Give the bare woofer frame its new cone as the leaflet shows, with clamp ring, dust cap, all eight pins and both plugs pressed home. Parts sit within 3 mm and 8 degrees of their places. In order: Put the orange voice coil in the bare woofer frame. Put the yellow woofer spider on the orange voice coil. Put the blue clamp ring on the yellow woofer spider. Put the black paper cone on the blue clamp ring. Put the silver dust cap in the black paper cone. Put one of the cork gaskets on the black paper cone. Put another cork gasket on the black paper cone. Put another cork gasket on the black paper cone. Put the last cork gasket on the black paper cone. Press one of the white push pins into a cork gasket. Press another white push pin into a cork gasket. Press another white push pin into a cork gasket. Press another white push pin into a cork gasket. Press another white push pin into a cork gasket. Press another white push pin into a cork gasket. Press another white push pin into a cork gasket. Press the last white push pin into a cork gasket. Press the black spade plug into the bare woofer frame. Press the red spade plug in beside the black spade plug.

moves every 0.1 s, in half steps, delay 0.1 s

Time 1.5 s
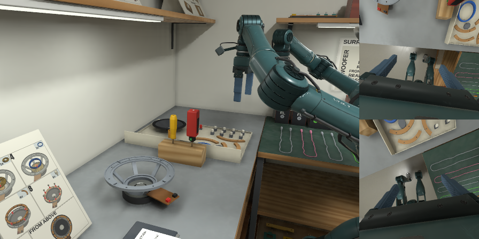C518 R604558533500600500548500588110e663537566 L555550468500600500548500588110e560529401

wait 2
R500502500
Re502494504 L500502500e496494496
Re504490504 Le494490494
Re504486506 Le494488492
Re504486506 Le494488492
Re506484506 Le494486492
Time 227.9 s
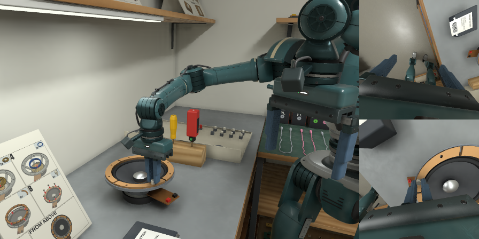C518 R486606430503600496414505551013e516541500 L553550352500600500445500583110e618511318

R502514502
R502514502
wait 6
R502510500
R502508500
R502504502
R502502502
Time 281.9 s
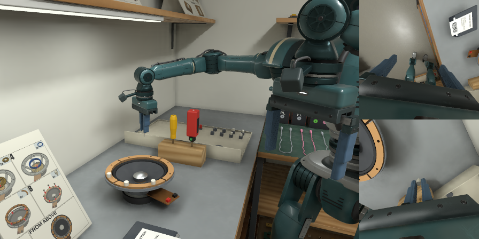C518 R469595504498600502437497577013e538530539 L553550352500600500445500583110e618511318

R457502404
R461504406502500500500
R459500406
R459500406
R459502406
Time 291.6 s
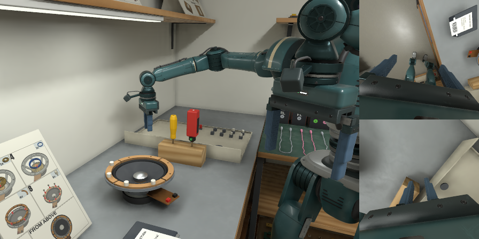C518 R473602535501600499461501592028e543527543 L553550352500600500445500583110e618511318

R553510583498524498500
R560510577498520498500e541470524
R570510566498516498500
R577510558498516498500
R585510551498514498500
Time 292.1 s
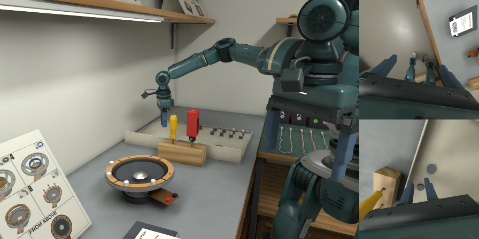C518 R489605556502600497481503598028e554518550 L553550352500600500445500583110e618511318

R587510545498514498500e553468517
R587508545500510498500
R587508545500506498500
R589506543
R590506537502500500500
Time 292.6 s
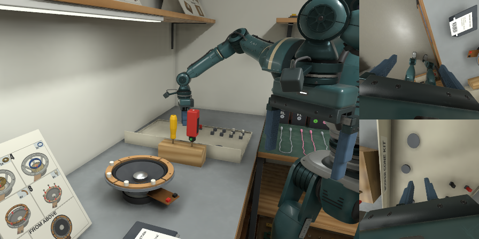C518 R513608569503600496490504599028e568508554 L553550352500600500445500583110e618511318

R592504533502500502500
R592504531
R594506531502502500500
R596506529
R596504525502500500500
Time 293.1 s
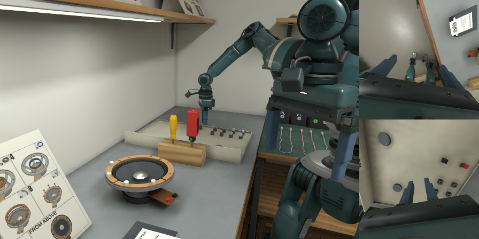C518 R539609578502600498491502600028e584502555 L553550352500600500445500583110e618511318

R593504523
R595506523502500500500
R595510523
R589516521502502502500
R575524516e536504496
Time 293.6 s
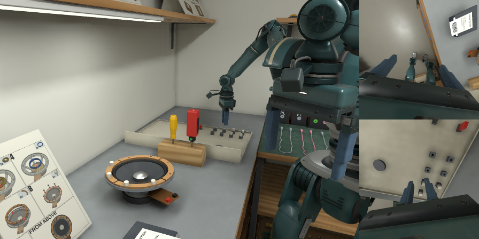C518 R565611584501600499491501600028e601500554 L553550352500600500445500583110e618511318

R545532510502500500500e500506504
R516538505502500500500
R500530502
R498514502
hold
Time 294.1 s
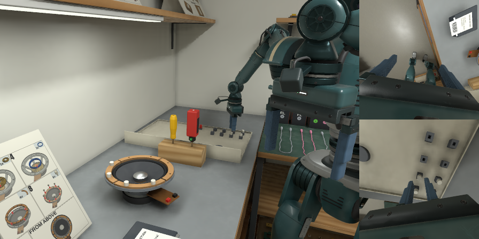C518 R573619586500600500492500600028e605503554 L553550352500600500445500583110e618511318

R500502500
hold
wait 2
R500502502
R498506502
R496510502
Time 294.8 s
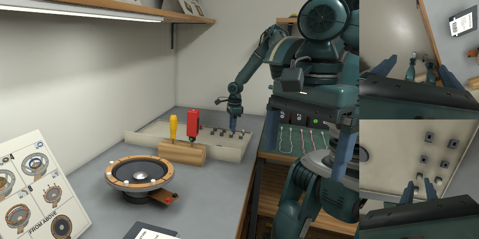C518 R573620586500600501492499600028e604504555 L553550352500600500445500583110e618511318

R496510502
R498510502
R498510500
R498512500
R500512500
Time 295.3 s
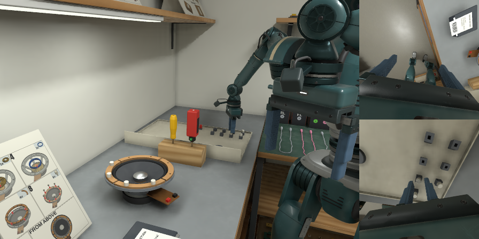C518 R572623587500600500492500600028e603507556 L553550352500600500445500583110e618511318

R500510500
R500508500
hold
R500502500
hold
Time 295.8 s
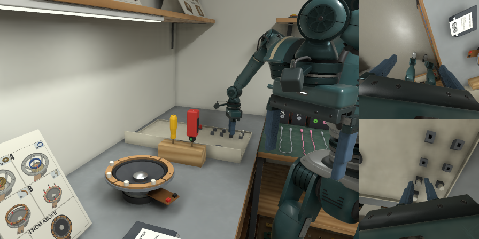C518 R572625587500600501492500600028e603508556 L553550352500600500445500583110e618511318

hold
hold
hold
R500500500500500500472
hold
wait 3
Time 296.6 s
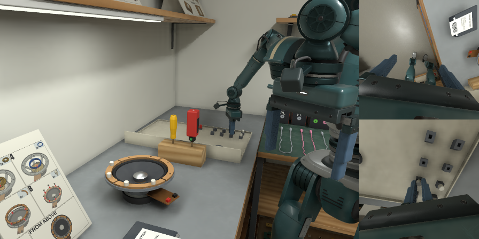C518 R572625587500600501492499600013e603509556 L553550352500600500445500583110e618511318

hold
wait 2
R500488502
R498474502
R494462500498498500500
R482458499494496500500
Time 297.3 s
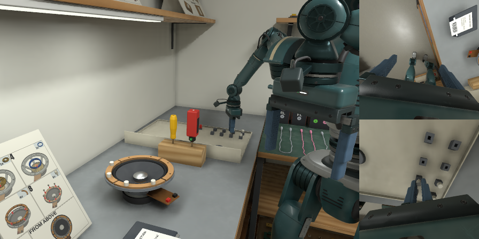C518 R572622587501600500492500600013e603507556 L553550352500600500445500583110e618511318

R450472495492494498500e472492502
R417490493492492496500
R401500487492492496500
R401500485492492498500
R401500483494492498500
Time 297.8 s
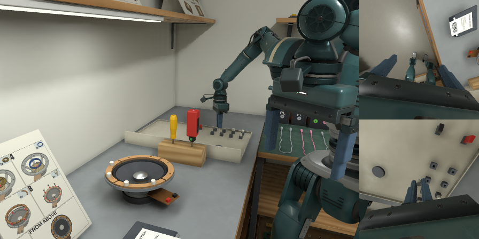C518 R553616585503600493485507599013e594506556 L553550352500600500445500583110e618511318

R401500481494494498500
R401498479494494498500
R401496477494494500500
R402496473494494500500
R402496469494490498500
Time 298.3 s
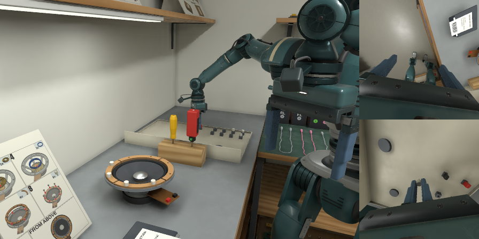C518 R526616579505599487479514597013e577514557 L553550352500600500445500583110e618511318

R406488465498480502500
R414478463504472506500
R422466460506468506500
R425458456504468506500
R429456448504468508500
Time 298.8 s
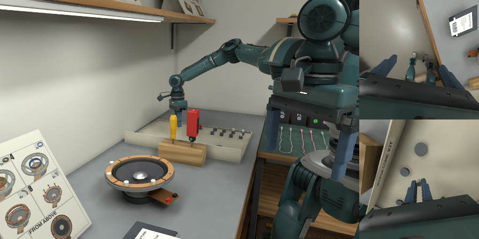C518 R502610569505599489457512590013e562519554 L553550352500600500445500583110e618511318

R436458437504468508500
R448464425504466506500
R459472416502466504500
R467474412502466504500
R471474409502466504500
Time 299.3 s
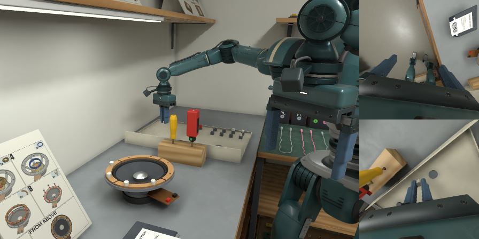C518 R487600549502600494431506572013e557520551 L553550352500600500445500583110e618511318

R473474405502466504500
R477476405502466504500
R481482403502466504500
R485488401504466504500
R489492402504470502500
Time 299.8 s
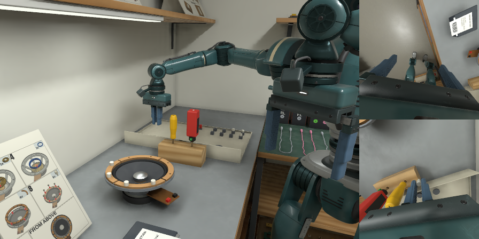C518 R481593523500600497411501546013e551522549 L553550352500600500445500583110e618511318

R493496406502474502500
R501498402500480502500
R510500397500488502500
R516500399500492500500
R521500403500492500500
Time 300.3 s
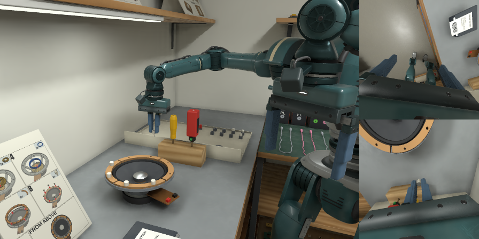C518 R481592495498600499404498528013e542527542 L553550352500600500445500583110e618511318

R525498406500492500500
R529498406500492500500e466510468
R529502406500494500500
R529504406502492500500
R533506408502492500500
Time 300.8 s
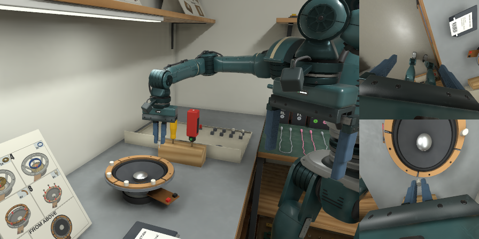C518 R488592469498600500402498521013e532531533 L553550352500600500445500583110e618511318

R537506410500492502500
R535508414500490502500
R530514426502488500500
R517524453502490500500
R507530480500494500500
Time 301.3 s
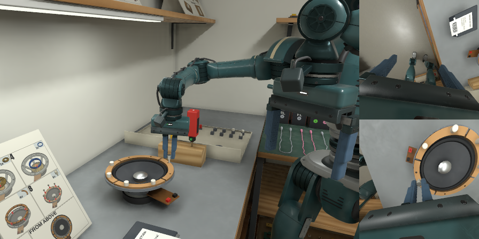C518 R497595446497600502401497511013e523537518 L553550352500600500445500583110e618511318

R502524494
R502514498
R502506500
R500502500
hold
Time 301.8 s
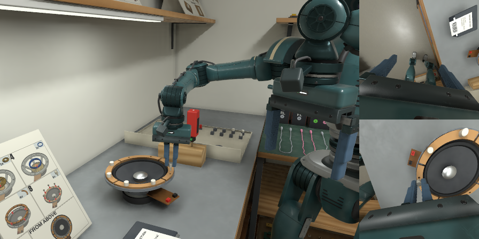C518 R498600445497600501401497510013e522539516 L553550352500600500445500583110e618511318

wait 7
R500502500
R500506500498500498500e500494504
R500510500
R498510502
hold
R500502500
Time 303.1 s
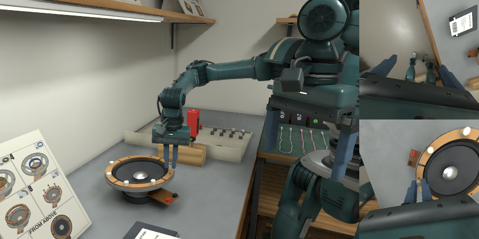C518 R498602445498600500400498510013e522539516 L553550352500600500445500583110e618511318

hold
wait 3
R500500498
R500502498
R500504500
R502504500
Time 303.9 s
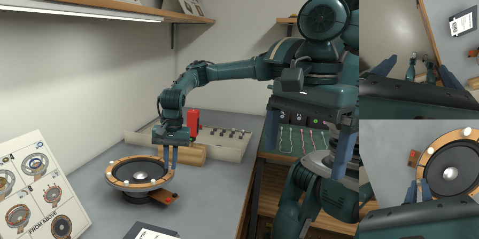C518 R498602445498600500400498510013e522539516 L553550352500600500445500583110e618511318

R502504500
R500506500
R500506500
R502506500
R504506500
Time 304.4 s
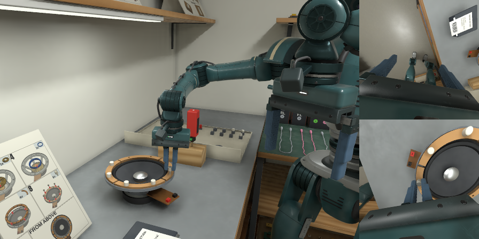C518 R498603445497600500401497510013e522539516 L553550352500600500445500583110e618511318

R504506500
R504508500
R504508500
R504508500
R504508500
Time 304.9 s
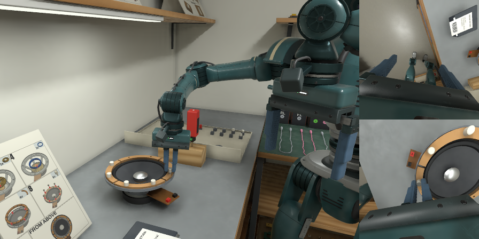C518 R498604445497600500401497510013e522540516 L553550352500600500445500583110e618511318

R502508500
R504508500
R504510500
R504512500
R504512500
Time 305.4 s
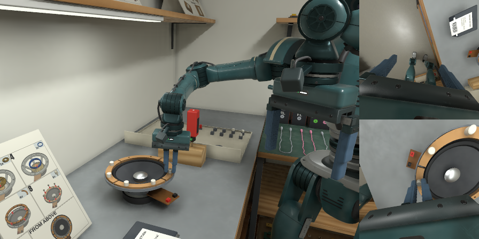C518 R498605445497600500401497510013e522540516 L553550352500600500445500583110e618511318

R504514500
R504516500
R504516500
R504514500
hold
R504514500
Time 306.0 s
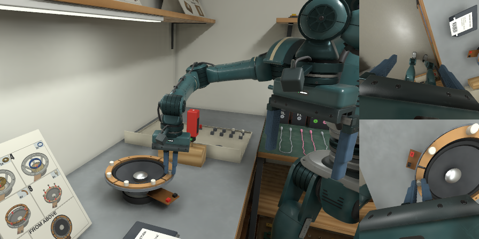C518 R498606445497600500401497510013e522540516 L553550352500600500445500583110e618511318

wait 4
R504510500
R504506500
R504502500
R504498500
R504496500
R504494500
hold
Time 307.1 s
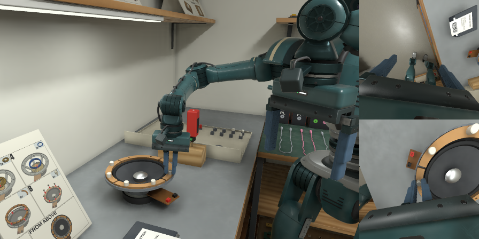C518 R497606445497600500401497510013e522540516 L553550352500600500445500583110e618511318

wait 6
R502498500500500500500
hold
hold
hold
R500500500500500500500
hold
hold
hold
R500500500500500500515
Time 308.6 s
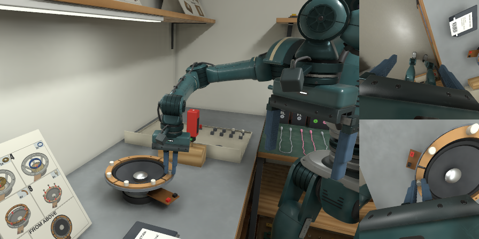C518 R497606445497600500401497510013e522540516 L553550352500600500445500583110e618511318

hold
hold
hold
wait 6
R502484500
R504468500500500498500
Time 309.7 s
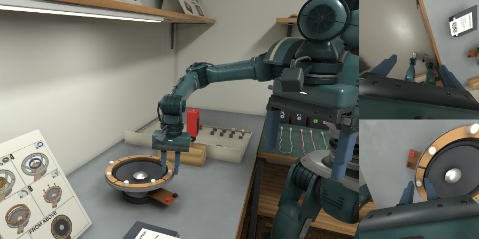C518 R497606445497600500401497510028e522540516 L553550352500600500445500583110e618511318

R502460502500504498500
R496460508500508500500
R488472531500520498500
R481484557500530498500
R476490579500532498500
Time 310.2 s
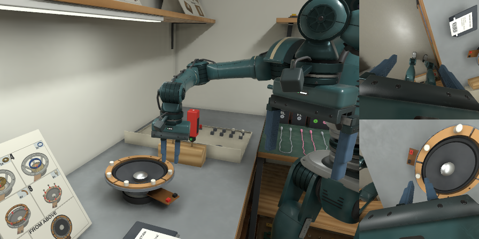C518 R497597448498600500402498518028e523537519 L553550352500600500445500583110e618511318

R473494594500528498500
R473498600500526498500
R473498600500524498500
R471496598500522498500
R471496600502522498500
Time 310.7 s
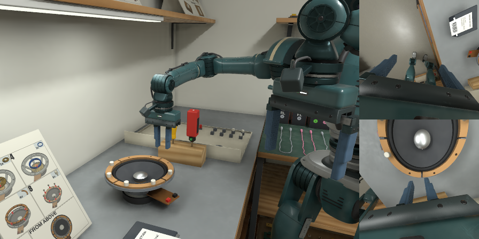C518 R490595473500600500410500543028e533532534 L553550352500600500445500583110e618511318

R474498602502522498500
R478502601500520498500
R479500599500522498500
R479498599500524498500
R483500599500522496500
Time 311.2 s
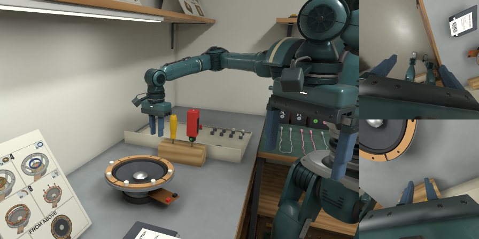C518 R483595501502600500421502561028e542527543 L553550352500600500445500583110e618511318

R488502601500518494500
R492506603498516494500
R500510602498516492500
R515510599498516492500
R533508594498516492500
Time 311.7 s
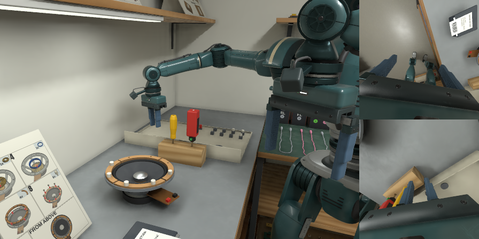C518 R480596529508600497433508574028e547524546 L553550352500600500445500583110e618511318

R551508589498516494500e537484522
R565512581500514494500
R572514572500514496500
R576516570500514496500
R580518564500514494500e549480517
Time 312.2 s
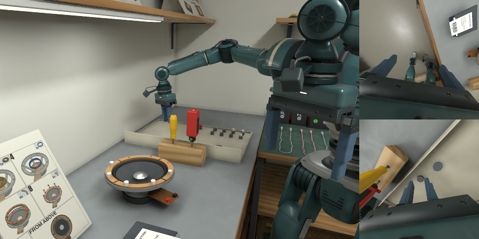C518 R494599552513599494446513583028e557518551 L553550352500600500445500583110e618511318

R583518557500512494500
R585518555500512496500
R587518555500514496500
R589518553500514496500
R589516553500512496500
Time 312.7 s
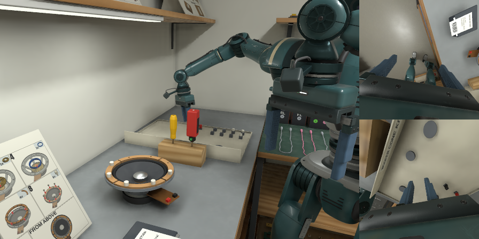C518 R518604569516598491457515589028e571512555 L553550352500600500445500583110e618511318

R585518551500512494500
R583518550500514496500
R585516549504510500500
R591512551506506502500
R593510551508504504500
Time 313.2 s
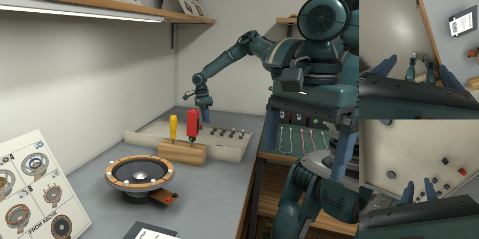C518 R541609583518598490468515594028e582510557 L553550352500600500445500583110e618511318

R593508549508504506500
R593508545508504506500
R591508543508504506500
R586512539510504507500
R576518532510504507500
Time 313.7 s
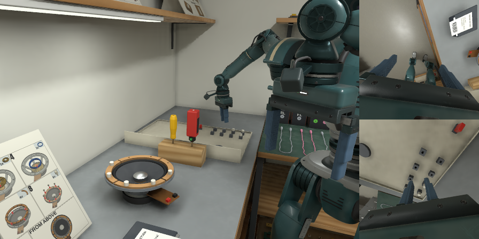C518 R567612596513599497472507596028e600509556 L553550352500600500445500583110e618511318

R545528520506504506500
R517534509504502502500
R502528502
R498516498502500500500
hold
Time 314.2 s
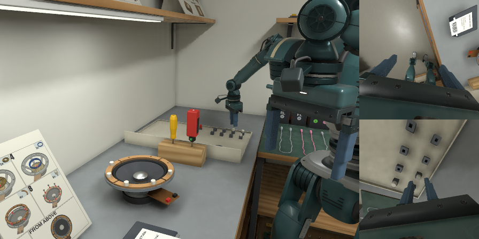C518 R578619601509600502474500597028e607514556 L553550352500600500445500583110e618511318

hold
hold
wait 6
R500504500
R502508502500502502500
R502510502
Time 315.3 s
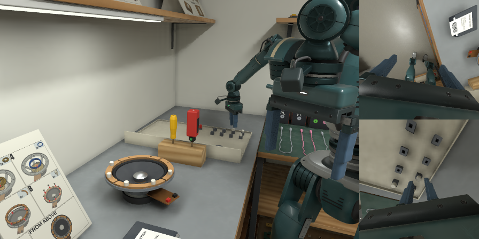C518 R578620601509600502474500597028e607514556 L553550352500600500445500583110e618511318

R500512500
R498512500
R498512500
R498512500
R498510500
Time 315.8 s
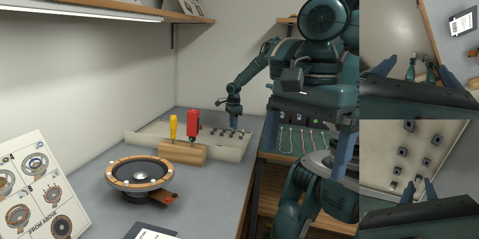C518 R578623601508600502475500597028e607517556 L553550352500600500445500583110e618511318

R500508500
R500506500
R500504498498500500500
hold
hold
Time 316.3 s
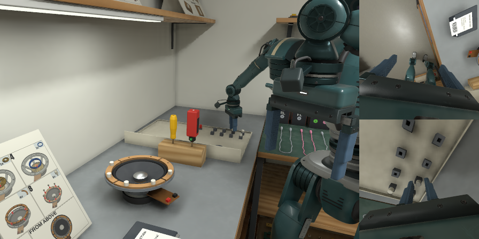C518 R578625601508600502475500597028e606518557 L553550352500600500445500583110e618511318

hold
hold
R500500502500500500472
hold
R500500500
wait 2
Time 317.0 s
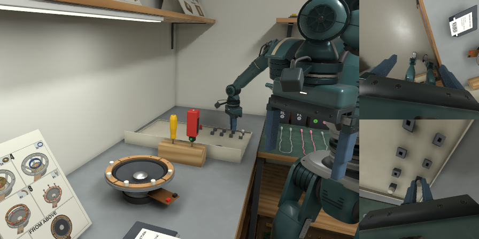C518 R578625601508600501475501597013e606519557 L553550352500600500445500583110e618511318

hold
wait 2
R500488500
R498474500
R498462500500498500500
R496460498500492500500
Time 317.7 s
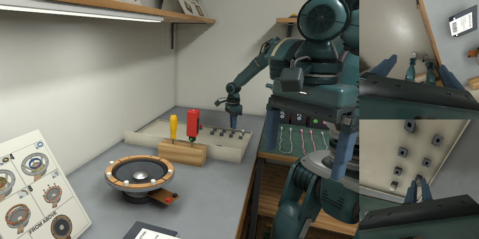C518 R578621601508600502475500597013e607516556 L553550352500600500445500583110e618511318

R486474493498482500500
R467492490496472498500
R447500483494466498500
R431500476494464498500
R418500468496464498500
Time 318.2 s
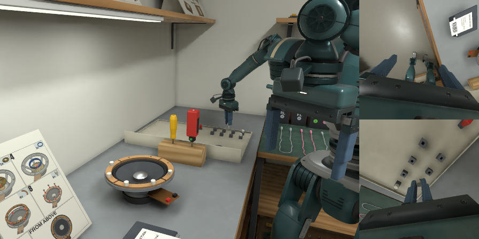C518 R569617598508600500453504588013e605513556 L553550352500600500445500583110e618511318

R414498467496466500500e446498507
R412498463494466500500
R416500461494466498500
R420500458496468500500
R421496456498470502500
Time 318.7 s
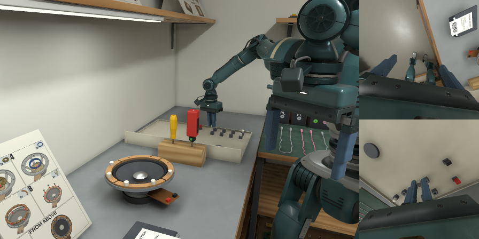C518 R545617588510600499427508568013e591514558 L553550352500600500445500583110e618511318

R421490452498470502500
R419482446498472502500
R419478444500476502500
R419474442500476502500
R421472442500476502500
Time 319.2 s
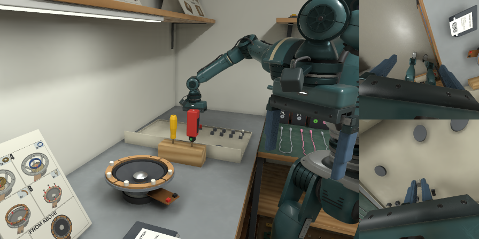C518 R523612574508600500412507546013e579514557 L553550352500600500445500583110e618511318

R425472442500476504500
R427468442500476504500
R429464442500478502500
R430464438500478502500
R432464434498476502500
